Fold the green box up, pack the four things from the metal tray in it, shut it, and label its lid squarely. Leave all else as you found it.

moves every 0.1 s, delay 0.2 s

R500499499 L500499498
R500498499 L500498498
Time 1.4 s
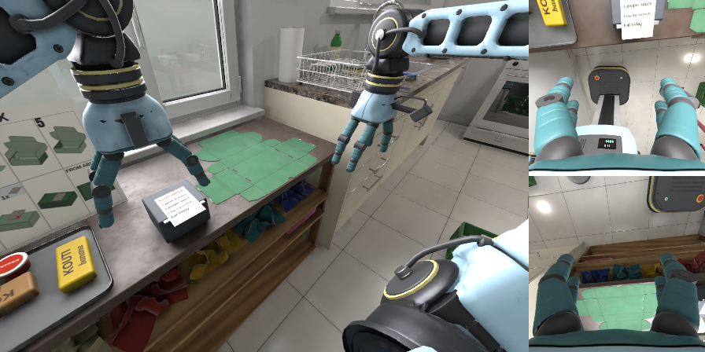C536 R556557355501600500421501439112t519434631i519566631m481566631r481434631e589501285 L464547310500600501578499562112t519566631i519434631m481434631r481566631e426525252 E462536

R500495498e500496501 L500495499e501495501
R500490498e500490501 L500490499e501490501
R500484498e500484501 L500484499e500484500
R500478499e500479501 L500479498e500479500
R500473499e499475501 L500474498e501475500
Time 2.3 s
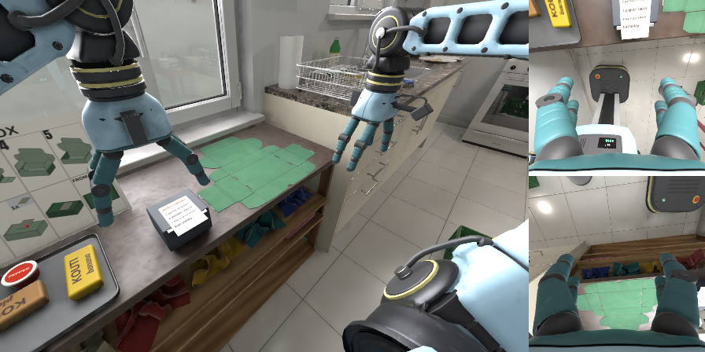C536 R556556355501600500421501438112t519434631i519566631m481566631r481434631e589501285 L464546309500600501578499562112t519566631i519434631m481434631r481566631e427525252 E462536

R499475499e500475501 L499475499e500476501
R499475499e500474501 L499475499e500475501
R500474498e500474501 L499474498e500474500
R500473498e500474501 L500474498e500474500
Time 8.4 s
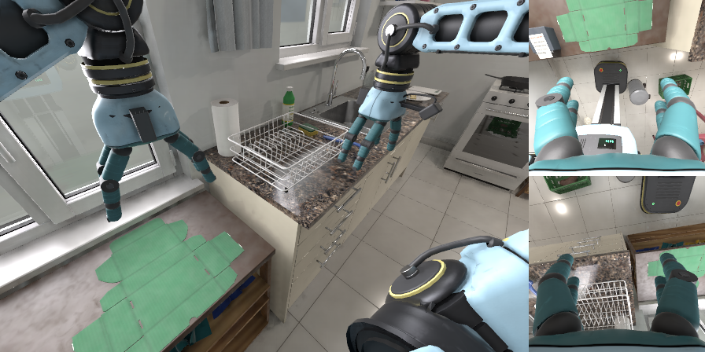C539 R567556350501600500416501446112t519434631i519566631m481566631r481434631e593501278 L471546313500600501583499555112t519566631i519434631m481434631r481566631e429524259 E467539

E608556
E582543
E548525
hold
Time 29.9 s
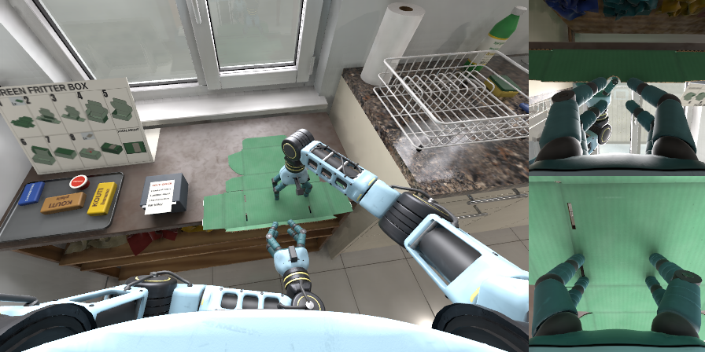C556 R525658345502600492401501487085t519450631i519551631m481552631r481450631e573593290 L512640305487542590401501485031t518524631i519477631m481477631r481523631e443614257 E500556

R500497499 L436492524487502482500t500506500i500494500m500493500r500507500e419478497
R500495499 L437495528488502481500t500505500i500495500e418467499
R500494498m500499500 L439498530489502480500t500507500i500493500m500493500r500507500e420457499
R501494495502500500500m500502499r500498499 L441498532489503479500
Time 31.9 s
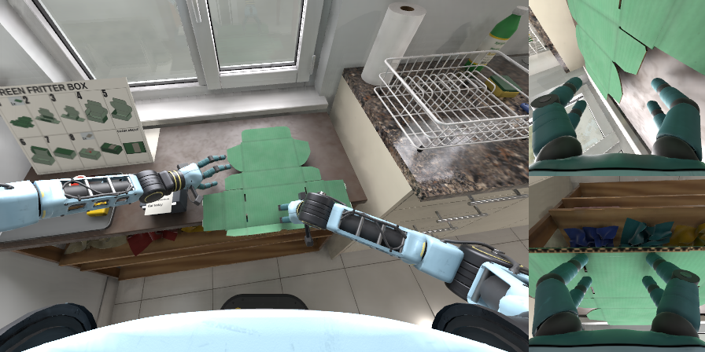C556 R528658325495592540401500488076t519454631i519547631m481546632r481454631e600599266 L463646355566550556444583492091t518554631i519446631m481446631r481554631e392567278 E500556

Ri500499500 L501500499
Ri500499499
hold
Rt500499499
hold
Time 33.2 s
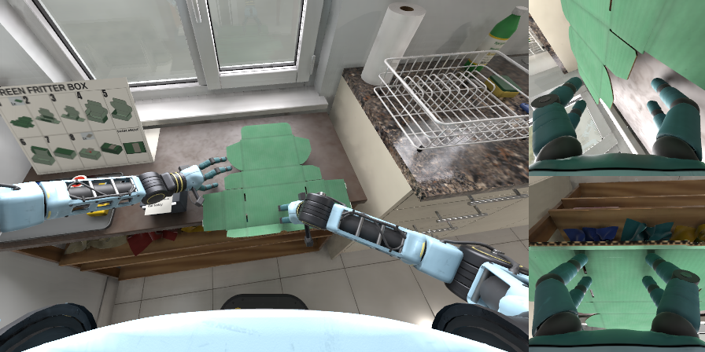C556 R528658325495592540401500487076t519454631i519546631m481546632r481454631e599599267 L464646355566550556444582492092t518554631i519446631m481446631r481554631e393567279 E500556

L521499502
R500501499 L522499502
L522499502
L521500501
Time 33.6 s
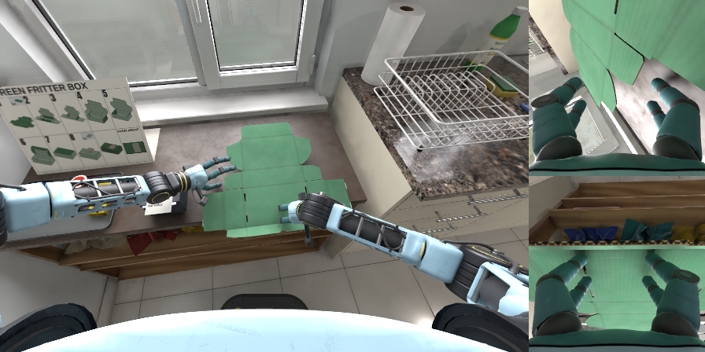C556 R528658325495592540401500487076t519454631i519546631m481546632r481454631e599599267 L468646356566550556444582492092t518554631i519446631m481446631r481554631e394570279 E500556

L514500500
R500499499
R500495499i500502500
R500490500t499493500i500509500m500507500r500493500 L501499499
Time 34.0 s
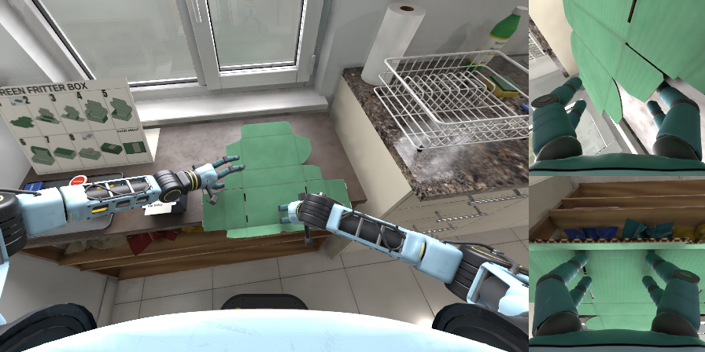C556 R528658325495592540401500487076t519454631i519546631m481546632r481454631e599599266 L475646357566551556444582492092t518554631i519446631m481446631r481554631e396575278 E500556

R497488508494500499500t499490499i500512499m500508499r500491499
R494490518488500498500t500493500i500509499m500506500r500494500
R489496528480500497500t500486500i500515499m500515500r500485500
R487501532477500497500t501495500i500505500m500507500r500493500
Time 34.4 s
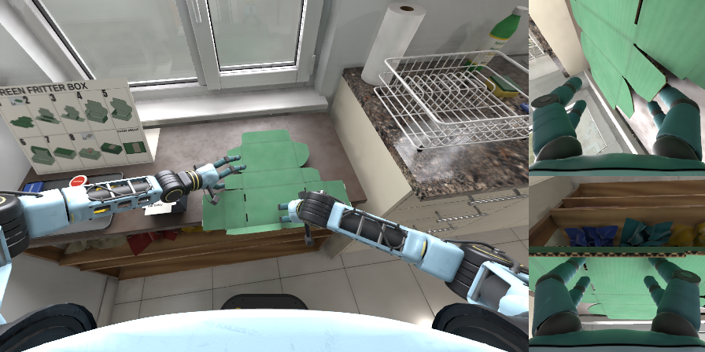C556 R528655326496593537401501488091t518447631i519554631m481552631r481448631e597598270 L475646357566550556444582492092t518554631i519446631m481446631r481554631e396575278 E500556

R488506526480500498500t500488498i500511499m500514498r500486498
R493510516487500499500 Lt501500500
R497513506i500508498
R500513501i500505498 L503498498500500502500
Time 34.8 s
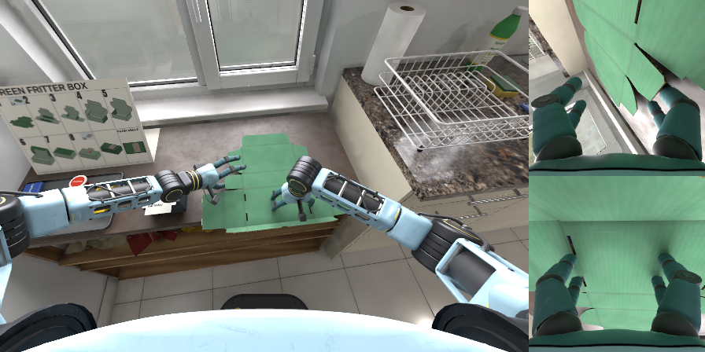C556 R524657335499599513401501487112t519436631i519565631m481564631r481436631e585597280 L475646357566550556444582492092t518554631i519446631m481446631r481554631e396575278 E500556

R501510499m500502499 L512493499497502510500
R501509499 L520489501494504520500
Ri500503499 L526487503491505528500t500499500
L528488505491504531500m500501500r500498500
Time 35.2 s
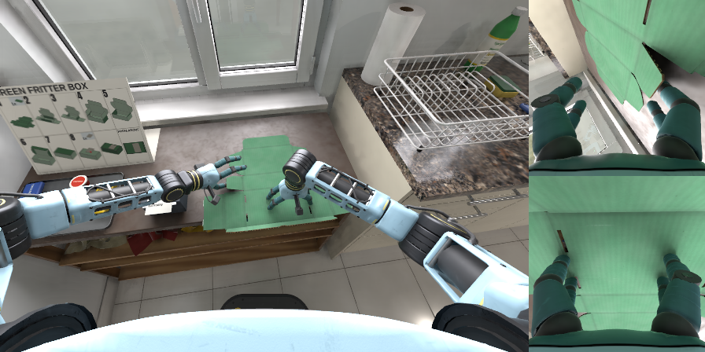C556 R524659337500600510401501487112t518430629i519569629m481569630r481431630e584597282 L477646357563555555439579491093t519555631i519446631m481446631r481554631e397577279 E500556

Rt501501501 L529492506491503532500t499495501i500507501m500507501r500492501
L529496506490503532500t499489501i500516501m500516501r500483501
L530502506489502532500t500481501i500528500m500528500r500472500
Ri500502499 L531506505490502532500t500481500i500528498m500528498r500472498
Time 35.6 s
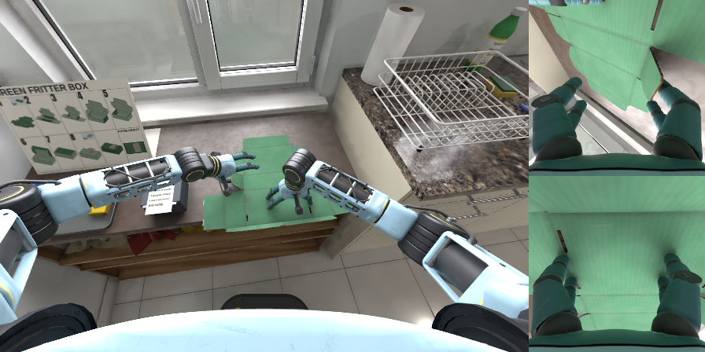C556 R523659337500600509401501487112t518430629i519570629m481570629r481431630e583597282 L485643358542579544415551488088t519553631i519449632m481449631r481550631e408576289 E500556

L531513505491501529500t500481499i500527496m500527496r500473496
L528516504494501525500t500486499i500520496m500520496r500480496
Rt500502501 L519512503497500517500t500498499i500491500m500490500r500511500
Ri500501500 L509505501499500508500m500485502r500516502
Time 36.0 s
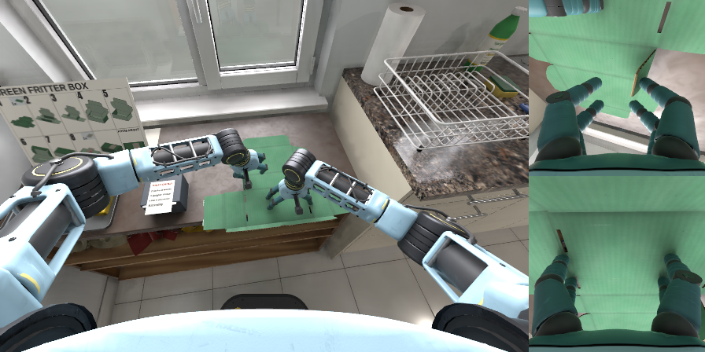C556 R523659337500600509401501487112t519430629i519570629m481570629r481431630e583597282 L495647360512594533403517486037t519532631i519479630m481479630r481520630e430575300 E500556

Rt500503501 L494496499500498498500t500511500i500478502m500478502r500522502
L482490497501496491500t500504500i500492501m500492501r500508501
L474489496501494487500t500510500i500490500m500490500r500510500
L471491495501493485500t500506500i500496500m500496500r500505500
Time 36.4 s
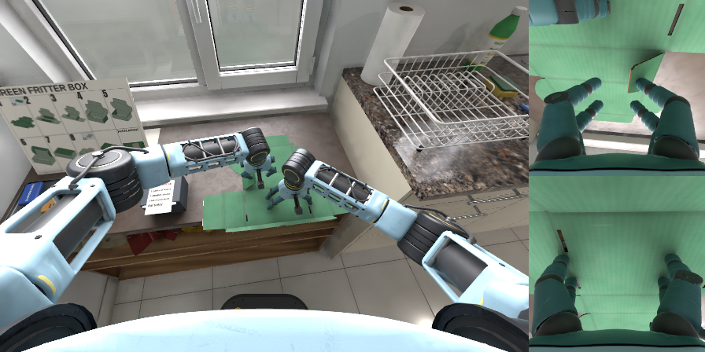C556 R523659337500600509401501487112t518430629i519571629m481570629r481431630e583597282 L496648360504595531402509485053t519536631i519467631m481467631r481533631e431575300 E500556

Ri500499500 L472497491500493485500t500504500i500496500m500496500
L475503487500493486500i500501500m500501500r500499500
L479509483500493488500t500493500i500509499m500509499r500490499
Ri500499501 L483513480499494490500t500495500i500505500m500505500r500495500
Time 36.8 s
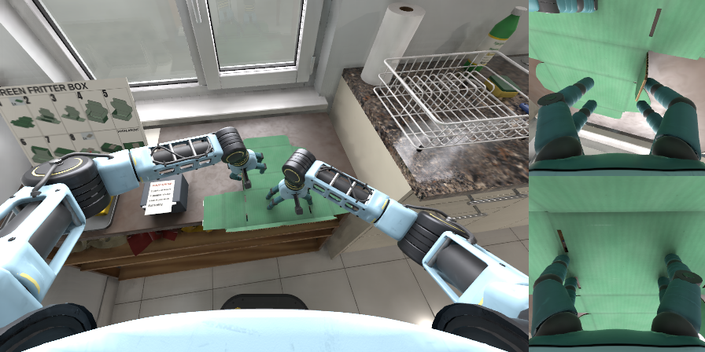C556 R523659337500600509401501487112t518430629i519571629m481570629r481431630e583597282 L489645358516593533405524478064t519542631i519462631m481462631r481538631e419575296 E500556

Rt501504502 L488514477499495491500t500488500i500505500m500505500r500495500
L492512477499497492500t500493500i500505500m500505500r500495500
Ri500498501 L496508483m500505500
Li500502500m500502500r500498500
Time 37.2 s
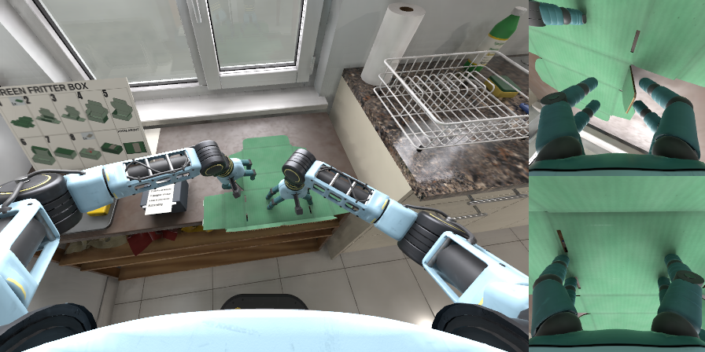C556 R523659337500600509401501487112t519430629i519570629m481570629r481431630e583597282 L482649352526590535411536471052t519536631i519467631m481467631r481533631e409578289 E500556

Ri500498502 Lt500492499i500512498m500512498r500489498
L501500500500500500500t500497500i500502500m500502500r500499500
Rt500505502 L500500500t500494499i500509498m500509498r500491498
Ri500497501 Lt500501501i500497501m500496501r500503501
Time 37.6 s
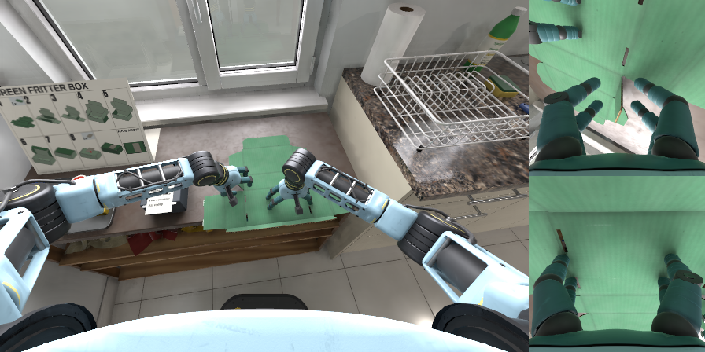C556 R523659337500600509401501487112t519430629i519570629m481570629r481431630e583597282 L481651348529589535413540470036t519527631i519475630m481475631r481525630e406579286 E500556

R501510499 L499501500500500499500
R501512499 L499501502501501498500i500495501m500495501
R501513499 L498501502501501497500t500495500i500504501m500504501r500496501
L499501502i500505500m500505500r500496500
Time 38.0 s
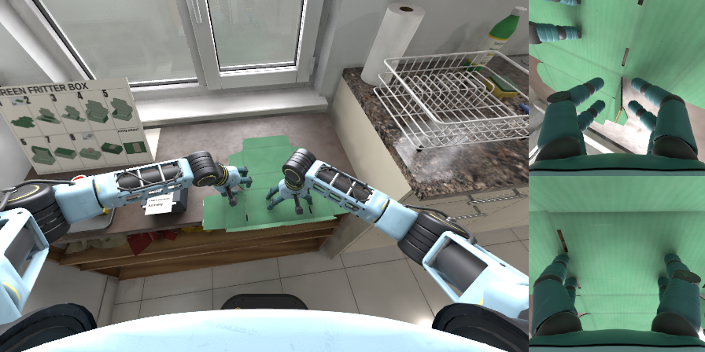C556 R523659337500600509401501487112t519430629i519570629m481570629r481431630e583597283 L481651348530589535414541470036t519527631i519474631m481474631r481526631e405579286 E500556

Ri500496502 Lt500494500m500505500r500495500
Rt500506503 Lt500494500i500505500m500506500r500495500
Lt500494500i500505500m500506500r500495500
Lt500494500i500505500m500506500r500495500
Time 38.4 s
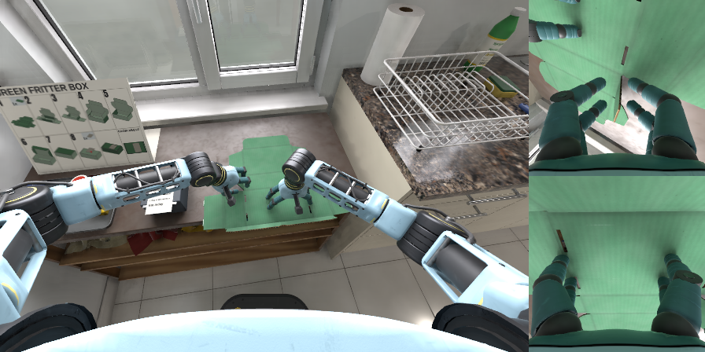C556 R523659337500600509401501487112t519430629i519570629m481570629r481431630e583597283 L481651349532588535414543471025t519520631i519479631m481478631r481521631e405579285 E500556

Ri500496502 Lt500494500i500505500m500506500r500495500
Rt500507503 Lt500494500i500505500m500506500r500495500
Ri500495502 Lt500494500i500505500m500506500r500495500
Lt500494500i500505500m500506500r500495500
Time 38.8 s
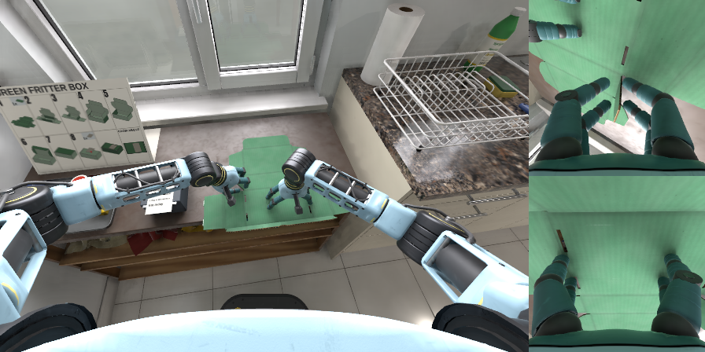C556 R523659337500600509401501487112t519430629i519570629m481570629r481431630e583597283 L481651349532588535414543471012t519513631i519484631m481486631r481516631e405579285 E500556

Lt500494500i500505500m500506500r500495500
Rt500508503 Lt500495500i500505500m500506500r500495500
Ri500495503 Li500505500m500505500r500495500
Li500505500r500495500
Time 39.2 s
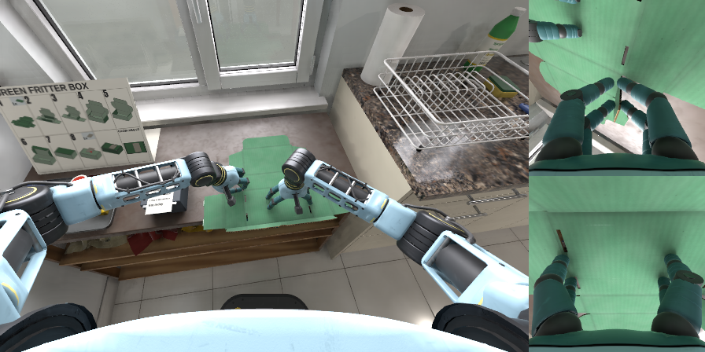C556 R523659337500600509401501487112t519430629i519570629m481570629r481431630e583597283 L481651349532588535414543471001t519507632i519489631m481491631r481511631e405579285 E500556

Ri500494503 Lt500497498i500503498m500504498r500496498
Lt500489495i500514493m500515492r500485493
Rt500508504 Lt500482489i500525484m500527483r500474484
Lt500477485i500533477m500534475r500467476
Rt500509504i500493503 Li500532477
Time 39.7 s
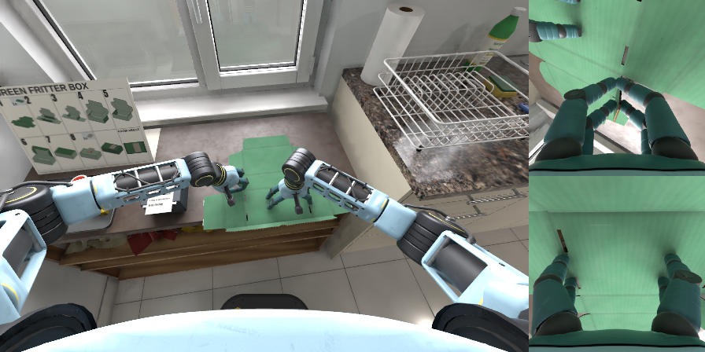C556 R523659337500600509401501487112t519430629i519570629m481570629r481431630e583597283 L481651349532588535414543471000t519503630i519493631m481495631r481508631e405579285 E500556

hold
Lr500468477
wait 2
Rt500510503
Ri500492503 L501499500500500502500
L505498500499499508500
L509497500497499515500
L514497499496498520500e530495524
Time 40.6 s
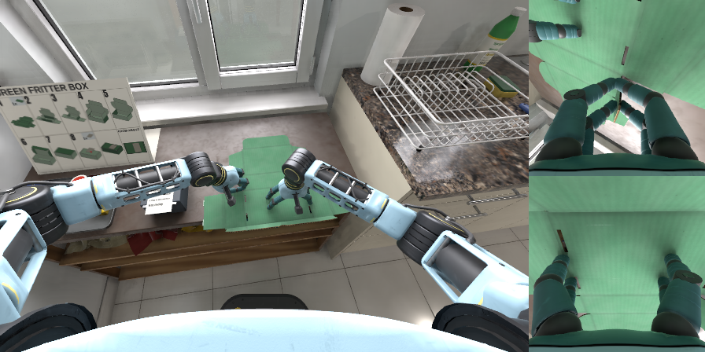C556 R523659337500600509401501487112t519430629i519570629m481570629r481431630e583597283 L481651349531588535414542471000t519502630i519493630m481495631r481508631e406579286 E500556

Rt500504502i500493503m500495502r500504502 L516497497496498521500
Rt500506502i500489504m500490504r500510503 L516496493497497517500
Rt500507503i500487505m500487504r500512504 L514496490498496512500
Ri500488504m500490503 L512497487499495505500
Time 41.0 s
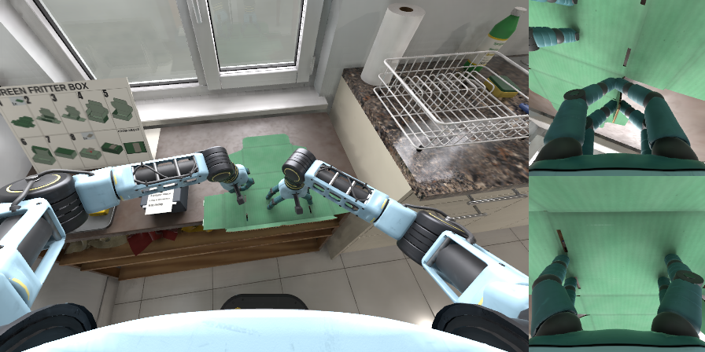C556 R523659337500600509401501487112t519430629i519570629m481568630r481432630e583597283 L484650348511594532408521468000t519502630i519493630m481495631r481508631e416578294 E500556

Rt500507503i500490504m500494502r500506502 L511497484499494500500
Rt500505502i500492503m500496501 L510499482499493497500
Ri500494503m500499500r500502501 L510500481499493496500
Rt500504502i500495502m500501500r500501500 L510503482500493495500
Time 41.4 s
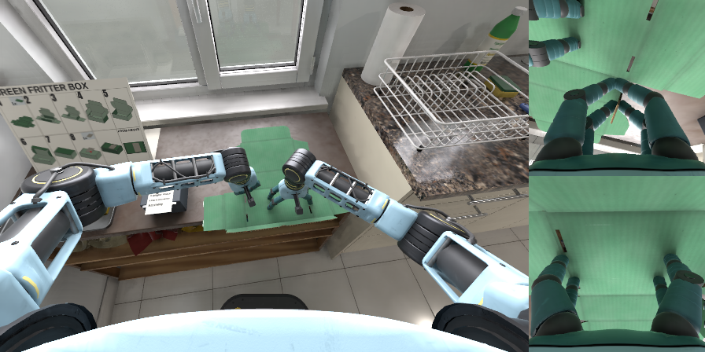C556 R523659337499600509401501486112t519429628i519569629m481564631r481435631e583597282 L488649344503595531409515463000t519502630i519493630m481494631r481508631e419579295 E500556

Rt500503502 L510505482499493495500
Ri500495502r500501500 L510508483499493494500
Ri500496502 L510510484499493494500r500469478
Rm500501499r500499500 L509512485500494495500
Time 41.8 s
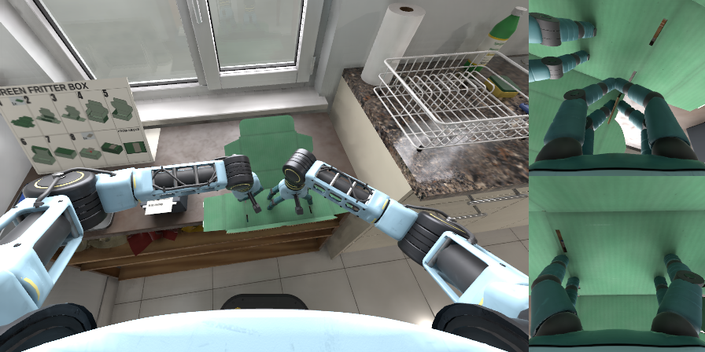C556 R523659337499600509401501486112t519429628i519569629m481565631r481434631e583597283 L490650339505595532413520455000t519502630i519493630m481494631r481507630e419581293 E500556

Ri500497502m500502499 L509514487502496497500
Ri500498502 L507515491506501500500r500470479
Rt500503501m500503499r500499499 L506515494510505503500
Ri500498501 L504515496512507505500r500471480
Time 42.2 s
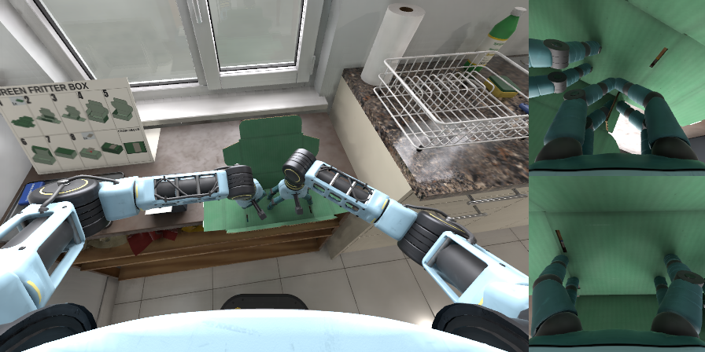C556 R523659337499600509401501486112t518429628i519570629m481565631r481434631e583597283 L493653336506594535417524450000t519502630i519493630m481493632r481505629e420584292 E500556

Rr500498499 L503515496513508506500
L503516497513509507500
Ri500498501 L503516498513509506500
L504515499509507504500t500482489
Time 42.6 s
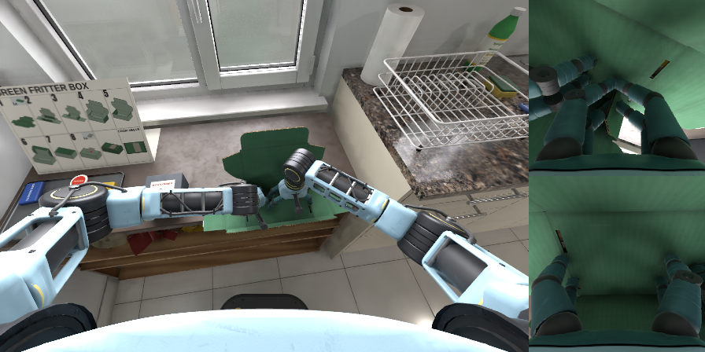C556 R523659338499600509401501487112t518429628i519570629m481567630r481433630e583597283 L493656335504587548412526460000t518501629i519492631m481493632r481505629e421587291 E500556

Rt501504502i500496502m500499500r500501501 L503515499504504503500
Rm500498501r500502501 Lr500469479
Ri500495502r500503501
Rt501505503
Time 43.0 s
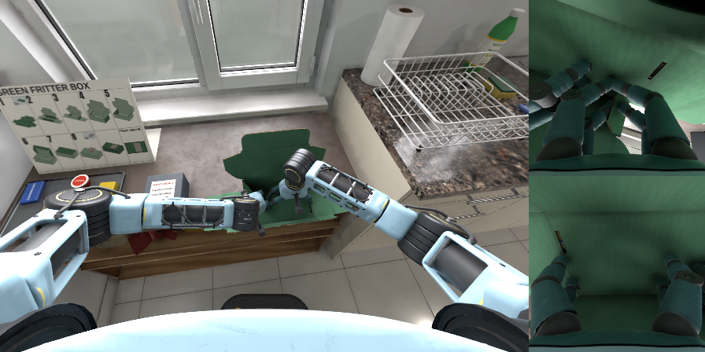C556 R523659338499600509401500487112t518428628i519569629m481567630r481433630e584598284 L494657335504582557409526468000t518499627i519490630m481494632r481507629e421588291 E500556

Rr500502501
R509502500501498501500t501511504i500485505m500487504r500514505
R521486498502493503500t501521507i500470508m500472506r500529507
R540476497504486507500t501530507i500455506m500457504r500544504
R559475498505477511500t500529504i500456501m500459498r500542498
R572480500505471514500t500521500i500468496m500469495r500531494
